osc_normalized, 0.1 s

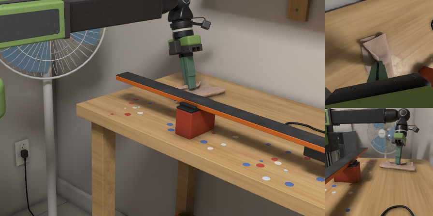R 190 794 870, 32 -8 -94, 91 -23 34, 4. Camera 1150 -419 1401, -61 70 -37, 74 67 4

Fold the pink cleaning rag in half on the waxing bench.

[-0.002, 0.000, 0.009, 0.008, -0.031, 0.007, 1.00]
